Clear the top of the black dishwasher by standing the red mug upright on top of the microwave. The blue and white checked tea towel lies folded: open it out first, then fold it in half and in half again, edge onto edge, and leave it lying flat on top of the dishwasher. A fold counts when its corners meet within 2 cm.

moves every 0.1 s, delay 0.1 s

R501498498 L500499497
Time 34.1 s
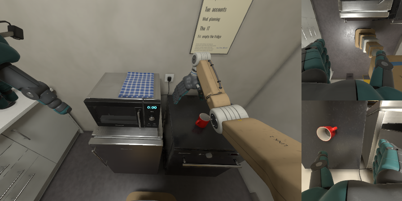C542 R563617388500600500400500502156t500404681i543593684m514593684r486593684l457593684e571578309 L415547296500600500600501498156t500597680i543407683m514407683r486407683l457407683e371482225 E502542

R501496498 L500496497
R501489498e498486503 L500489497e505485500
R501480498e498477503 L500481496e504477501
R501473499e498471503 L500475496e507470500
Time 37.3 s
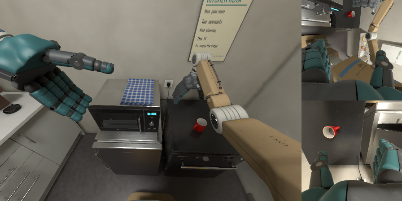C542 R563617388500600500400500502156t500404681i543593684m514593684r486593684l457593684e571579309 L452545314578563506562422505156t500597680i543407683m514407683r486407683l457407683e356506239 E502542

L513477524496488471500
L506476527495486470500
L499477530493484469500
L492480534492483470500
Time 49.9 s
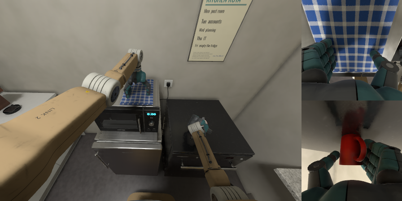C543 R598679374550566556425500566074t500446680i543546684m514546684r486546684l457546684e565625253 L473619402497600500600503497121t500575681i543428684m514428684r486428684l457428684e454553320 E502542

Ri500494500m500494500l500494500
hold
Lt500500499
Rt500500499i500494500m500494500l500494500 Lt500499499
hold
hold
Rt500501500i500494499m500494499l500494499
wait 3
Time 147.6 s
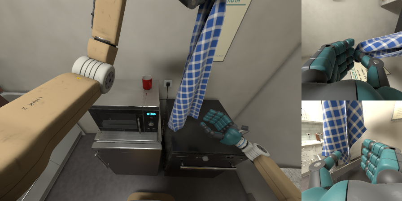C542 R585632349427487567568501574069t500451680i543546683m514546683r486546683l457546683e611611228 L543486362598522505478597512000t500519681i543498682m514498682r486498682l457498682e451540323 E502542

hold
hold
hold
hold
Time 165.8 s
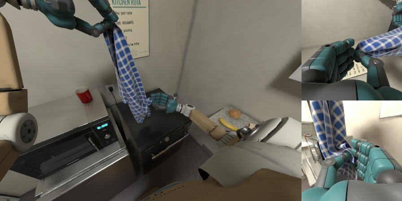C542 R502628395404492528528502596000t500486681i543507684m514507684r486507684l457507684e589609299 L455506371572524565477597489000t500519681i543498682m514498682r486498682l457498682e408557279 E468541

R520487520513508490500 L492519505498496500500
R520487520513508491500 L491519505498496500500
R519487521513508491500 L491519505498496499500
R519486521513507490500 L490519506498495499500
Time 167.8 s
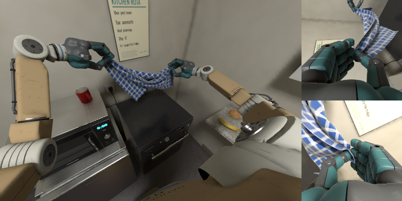C542 R542587450435518574524413542000t500487681i543507684m514507684r486507684l457507684e604574318 L435547390551532580488595470000t500518681i543498682m514498682r486498682l457498682e412577272 E468541

R508475520506506490500 L491512507499496500500
R507476519506506489500 L491513508498496500500
R506476519505506489500 L490512508498496499500
R504476519505506489500 L490512508498496499500
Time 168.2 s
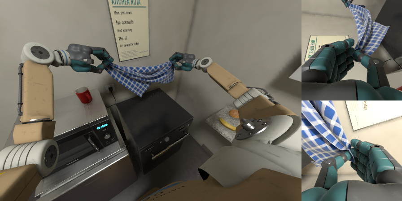C542 R545577460444520580513406533000t500487681i543507684m514507684r486507684l457507684e601570324 L431554394547534581490594467000t500518681i543498682m514498682r486497682l457498682e413578272 E468541

R503476519506506489500 L489511508499495500500
R502476518506506489500 L490511507499495500500
R502477517505507489500 L491511507498496499500
R500479515505506489500 L491509507498497499500
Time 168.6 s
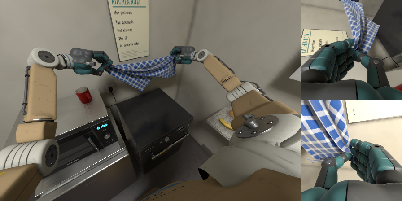C542 R547568469454522586500403525000t500487681i543507684m514507684r486507684l457507684e594567330 L427560399542535583494593464000t500518681i543497682m514497682r486497682l457498682e414578272 E468541

R499486508504504493500 L494504504
R500493500 L497500499500498500500
L500498496
hold
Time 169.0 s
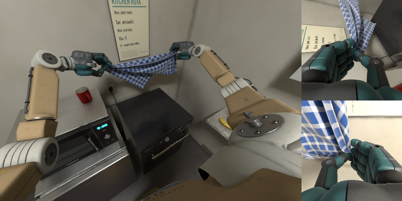C542 R548563475461522589491403520000t500487681i543507684m514507684r486507684l457507684e590566334 L424563401540536584496592462000t500518681i543497682m514497682r486497683l457498682e414577272 E468541

hold
hold
hold
hold
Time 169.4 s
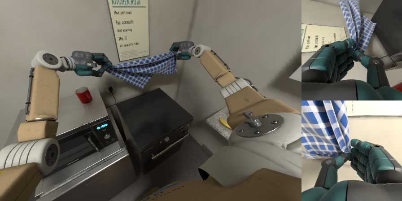C542 R548563475461522590491402520000t500487681i543507684m514507684r486507684l457507684e589566334 L424563401539536584496592462000t500518681i543497682m514497682r486497683l457498682e414578272 E468541

hold
hold
hold
hold
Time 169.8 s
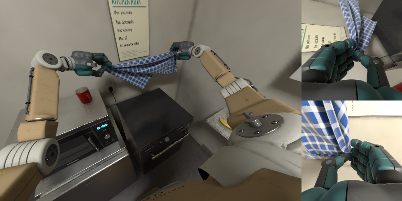C542 R548563475461522590491402520000t500487681i543507684m514507684r486507684l457507684e590566334 L424563401539536584496592462000t500518681i543497682m514497682r486497683l457498682e414578272 E468541

hold
hold
hold
hold
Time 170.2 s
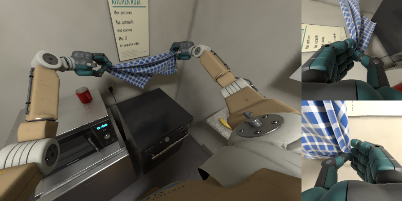C542 R548563475461522590491402520000t500487681i543507684m514507684r486507684l457507684e589566334 L424563401540536584496592462000t500518681i543497682m514497682r486497683l457498682e414578272 E468541

hold
R500497496
hold
hold
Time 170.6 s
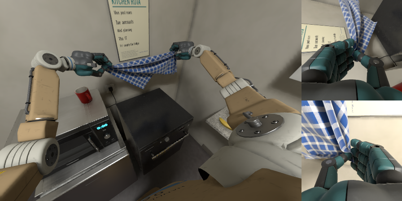C542 R548563475461522590491402520000t500487681i543507684m514507684r486507684l457507684e590566334 L424563401539536584496592462000t500518681i543497682m514497682r486497683l457498682e414578272 E468541

hold
hold
hold
hold
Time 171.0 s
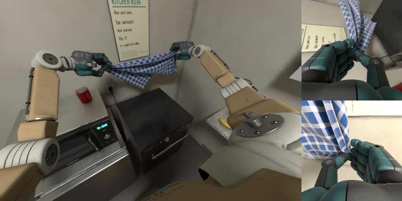C542 R548563475461522590491402520000t500487681i543507684m514507684r486507684l457507684e590566334 L424563401540536584496592462000t500518681i543497682m514497682r486497683l457498682e414578272 E468541

hold
hold
hold
hold
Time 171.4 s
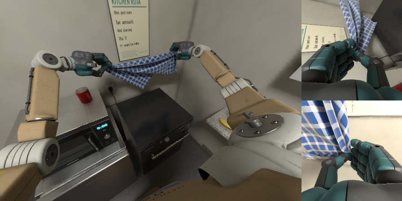C542 R548563475461522590491402520000t500487681i543507684m514507684r486507684l457507684e590566334 L424563401540536584496592462000t500518681i543497682m514497682r486497683l457498682e414578272 E468541

hold
hold
hold
hold
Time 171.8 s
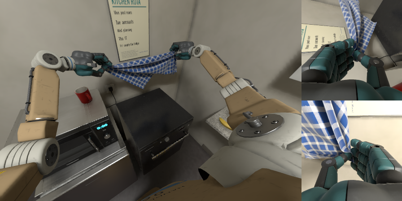C542 R548563475461522590491402520000t500487681i543507684m514507684r486507684l457507684e590566334 L424563401540536584496592462000t500518681i543497682m514497682r486497683l457498682e414578272 E468541

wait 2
R501497497 L498498496
R503497498 L496498495
R503497498 L495498494
R503497498 L495498494
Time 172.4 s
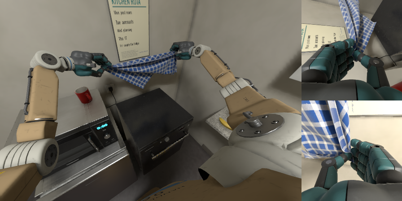C542 R548563475461522590491402520000t500487681i543507684m514507684r486507684l457507684e589566334 L423563401539536584496592462000t500518681i543497682m514497682r486497683l457498682e413578272 E468541

R503497498 L496498495
R503497498 L496498495
R504497499 L495498495
R504497499 L495498494
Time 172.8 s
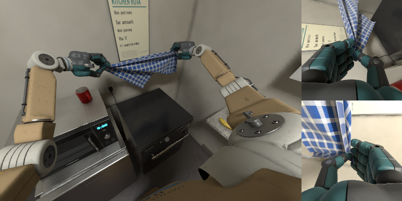C542 R549563476461522589491402520000t500487681i543507684m514507684r486507684l457507684e589565334 L422563400540536584496592462000t500518681i543497682m514497683r486497683l457497682e412578271 E468541

hold
hold
hold
hold
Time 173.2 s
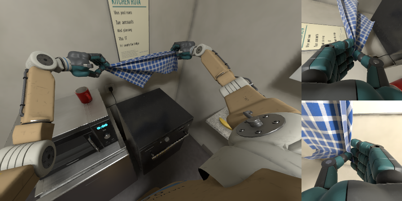C542 R550563476461522589491402520000t500487681i543507684m514507684r486507684l457507684e589565335 L421563399540536584496592462000t500518681i543497683m514497683r486497683l457497682e412578271 E468541

hold
hold
hold
hold
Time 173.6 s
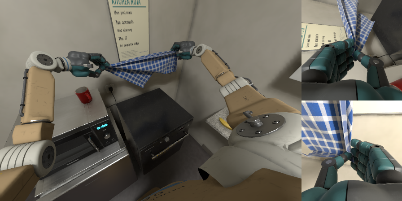C542 R550563476461522589491402520000t500487681i543507684m514507684r486507684l457507684e589565335 L421563399540536584496592462000t500518681i543497683m514497683r486497683l457497682e412578271 E468541

hold
hold
hold
hold
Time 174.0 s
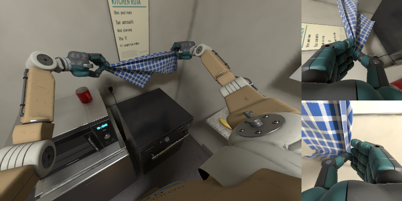C542 R550563476461522589491402520000t500487681i543507684m514507684r486507684l457507684e589565335 L421563399540536584496592462000t500518681i543497683m514497683r486497683l457497682e412578271 E468541

hold
hold
hold
hold
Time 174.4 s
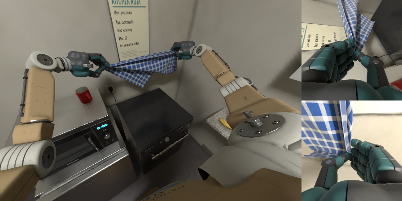C542 R550563476461522589491402520000t500487681i543507684m514507684r486507684l457507684e589565335 L421563399540536584496592462000t500518681i543497683m514497683r486497683l457497682e412578271 E468541

hold
hold
hold
hold
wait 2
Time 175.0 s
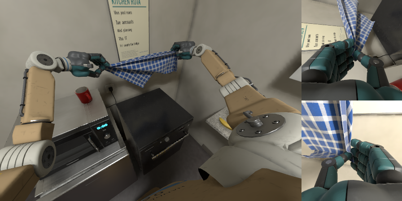C542 R550563476461522589491402520000t500487681i543507684m514507684r486507684l457507684e589565335 L421563399540536584496592462000t500518681i543497683m514497683r486497683l457497682e412578271 E468541

hold
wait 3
E513497
E538491
E569484
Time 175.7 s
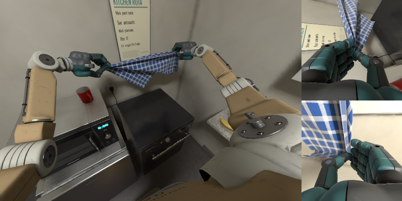C542 R556563475463522590492402520000t500487681i543507684m514507684r486507684l457507684e591565332 L425563401542536583495592462000t500518681i543497683m514497683r486497683l457497682e413578273 E470541

E588480
R501497496 E588480
E564486
hold
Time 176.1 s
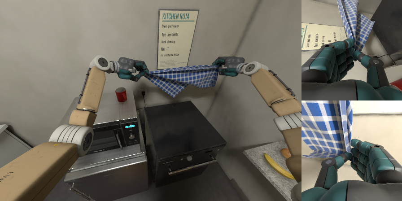C537 R636565440496522597499402522000t500487681i543507684m514507684r486507684l457507684e621567294 L488565415568536564483592466000t500518681i543497683m514497683r486497683l457497682e433580298 E490537

hold
hold
hold
hold
hold
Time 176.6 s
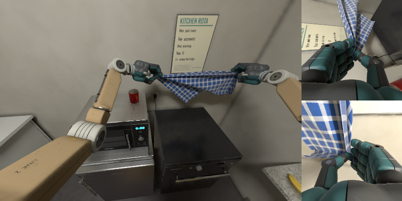C536 R653565427504522597501402522000t500487681i543507684m514507684r486507684l457507684e626567283 L503565415573536558480592468000t500518681i543497683m514497683r486497683l457497682e439581303 E494536

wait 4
R491491494 L492492492500501500500
R483485491 L486486486
R477479489499501499500 L482480482
R474477488 L482478481
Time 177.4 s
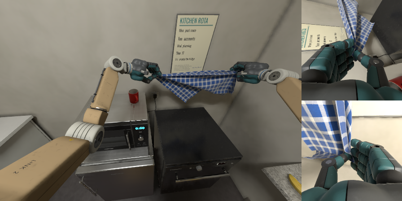C536 R648562426504522597501403522000t500487681i543507684m514507684r486507684l457507684e627567281 L500562411573536558480592468000t500518681i543497683m514497683r486497683l457497682e437581302 E494536

R472476488499500500500 L483476480500501500500
R472475488 L483476479
R470474489 L482474478500502500500
R468474488499500500500 L481473477
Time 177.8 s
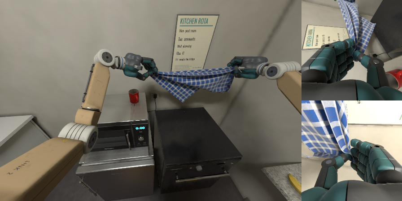C536 R638553422504524597501403524000t500487681i543507684m514507684r486507684l457507684e630565278 L494553404573536557479593468000t500518681i543497683m514497683r486497683l457497682e431582303 E494536

R466473487 L479473477
R465473486 L478474477500501500500
R465475486499500500500 L478476477500502500500
R465476486 L478477478
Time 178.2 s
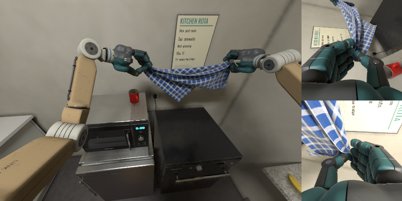C536 R624543417505525597501403525000t500487681i543507684m514507684r486507684l457507684e632562278 L485542395574536557479593469000t500518681i543497683m514497683r486497683l457497682e422580303 E494536

R465478487 L477480479
R465481486499499500500 L476482480500501500500
R465483486 L475486482500502500500
R465485486499499500500 L474489484
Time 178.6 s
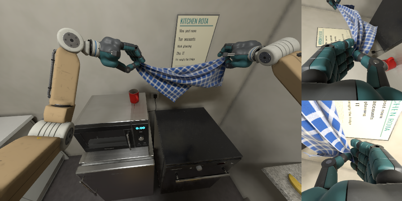C536 R609535412505526596501403526000t500487681i543507684m514507684r486507684l457507684e631561280 L476535387575536556478593469000t500518681i543497683m514497683r486497683l457497682e412576301 E494536

R463488485499496500500 L471493485499501501500
R463489484500493500500 L468495486499501501500
R463490482500491500500 L464496485499501501500
R462490481500491500500 L462496485499502501500
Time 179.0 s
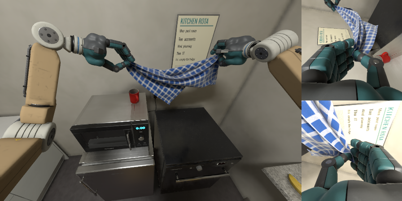C536 R594531406498527596499404527000t500487681i543507684m514507684r486507684l457507684e629561283 L464532381575538554477592468000t500518681i543497683m514497683r486497683l457497682e399573297 E494536

R460490480500491500500 L459495485499502502500
R459491479500491501500 L456496486499501502500
R459492480500491500500 L455497487499501501500
R458493480500491500500 L454497487499501501500
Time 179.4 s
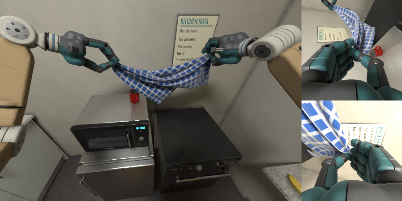C536 R577528398486527595496404526000t500487681i543507684m514507684r486507684l457507684e629561284 L447531375575540552474591467000t500518681i543497683m514497683r486497683l457497682e384568290 E494536

R459493481500491500500 L456497488499501502500
R461494481500491500500 L457497488499501502500
R463495483500491500500 L461498489499501502500
R464495485500491500500 L464498491499501502500
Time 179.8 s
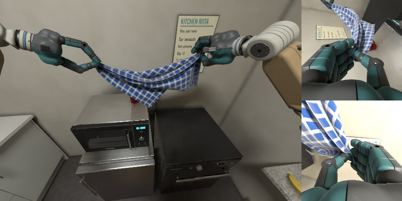C536 R560526391474527593492404526000t500487681i543507684m514507684r486507684l457507684e626563289 L428531370575543550471590467000t500518681i543497683m514497683r486497683l457497682e372562280 E494536

R467496487500491501500 L469498493499501502500
R470497490500491501500 L474499495498501502500
R472499492499491500500 L478501496498501503500
R473501493499492500500 L481506498498501504500
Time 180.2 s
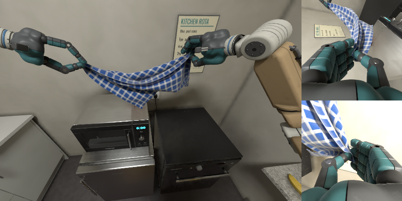C536 R546525386462527589489404525000t500487681i543507684m514507684r486507684l457507684e619567295 L415531368575546548469588465000t500518681i543497683m514497683r486497683l457497682e367557275 E494536

R474503494500492500500 L483513499497501505500
R475505494500492499500 L483520500497501505500
R475507494500492499500 L484526501498501505500
R475508493499493500500 L484532502498501505500
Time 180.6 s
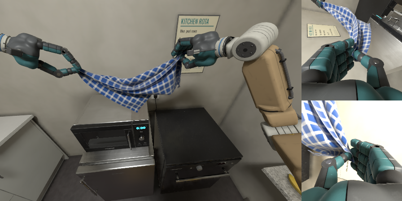C536 R534527384453528583485404524000t500487681i543507684m514507684r486507684l457507684e611572301 L407538368573552545462585462000t500518681i543497683m514497683r486497683l457497682e366556274 E494536

R476510494499493500500 L485537503497501505500
R477511494499492500500 L486540504497501505500
R479513495499492500500 L487542504497501505500
R480512496500492500500 L489542504498501505500
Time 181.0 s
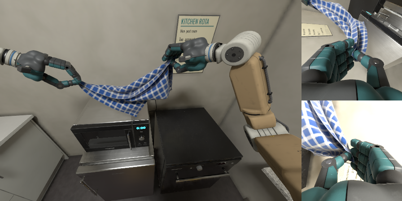C536 R523533382444529577482404523000t500487681i543507684m514507684r486507684l457507684e601580304 L401555370570559541456580460000t500518681i543497683m514497683r486497683l457497683e368561274 E494536

R481512496500492500500 L490543504498501505500
R482512495499493500500 L489543504497501505500
R483512495499493500500 L490542504497501505500
R484512496499492500500 L491540504498501505500
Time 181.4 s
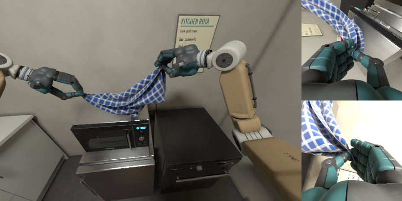C536 R514538381436530571480405522000t500487681i543507684m514507684r486507684l457507684e593586304 L395575373567565537450576458000t500518681i543497683m514497683r486497683l457497683e370567275 E494536

R486510497499492500500 L493536504498501506500
R489508497500493500500 L494530503497501506500
R491506497500493499500 L495524502497501505500
R492505497499493500500 L496518501498501505500
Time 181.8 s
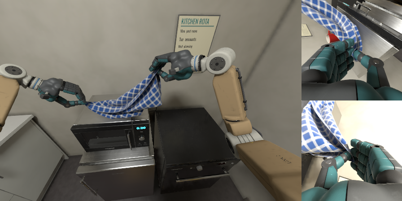C536 R507544380429531563477405520000t500487681i543507684m514507684r486507684l457507684e588591304 L392591375563570533444570456000t500518681i543497683m514497683r486497683l457497683e374571277 E494536

R496501497500495500500 L498510500
R500499497500498500500
hold
R502498498 L501497498500500501500
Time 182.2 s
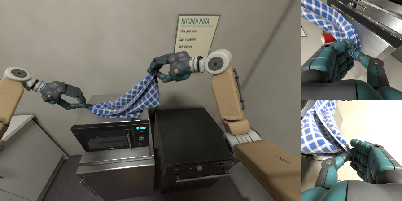C536 R505545379425532559475405519000t500487681i543507684m514507684r486507684l457507684e587591304 L390595375561573531441568456000t500518681i543497683m514497683r486497683l457497683e376572278 E494536

hold
hold
L502498498
hold
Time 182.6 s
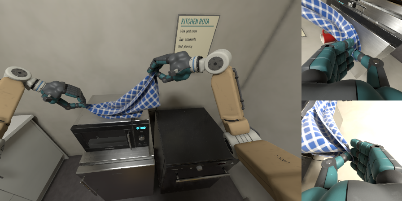C536 R505545379425532559475405519000t500487681i543507684m514507684r486507684l457507684e587591304 L390595375561573531441567456000t500518681i543497683m514497683r486497683l457497683e376572279 E494536

R503498498
R504499498
R504499499
hold
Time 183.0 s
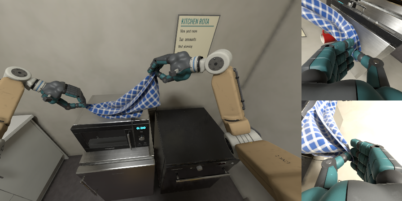C536 R505545379425532559475405519000t500487681i543507684m514507684r486507684l457507684e587591304 L390595375561573531441567456000t500518681i543497683m514497683r486497683l457497683e376572279 E494536

hold
hold
hold
hold
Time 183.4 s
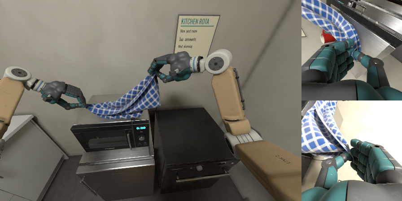C536 R505545379425532559475405519000t500487681i543507684m514507684r486507684l457507684e588591304 L390595375561573531441567456000t500518681i543497683m514497683r486497683l457497683e376572279 E494536

hold
hold
hold
hold
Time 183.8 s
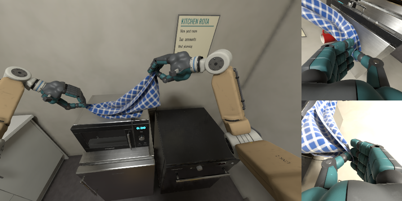C536 R505545379425532559475405519000t500487681i543507684m514507684r486507684l457507684e588591304 L390595375561573531441567456000t500518681i543497683m514497683r486497683l457497683e376572279 E494536

hold
hold
hold
hold
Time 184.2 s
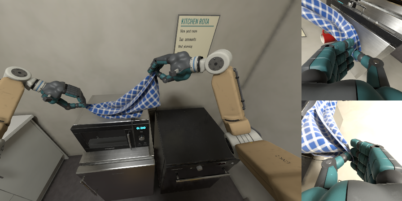C536 R505545379425532559475405519000t500487681i543507684m514507684r486507684l457507684e588591304 L390595375561573531441567456000t500518681i543497683m514497683r486497683l457497683e376572279 E494536

hold
hold
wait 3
R505503498 L503501501498498503500
R508508498500499500500 L505505504497497507500
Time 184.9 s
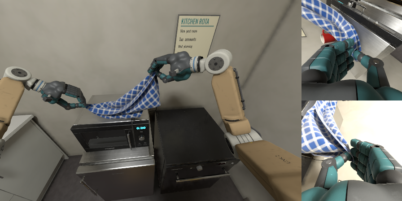C536 R505545379425532559475405519000t500487681i543507684m514507684r486507684l457507684e588591304 L390595375560574531441567455000t500518681i543497683m514497683r486497683l457497683e376572279 E494536

R511511498 L509507505496497508500
R512512498 L509509506495497508500
R512514498500499500500 L508510507495497508500
R511515498 L507511507496497509500
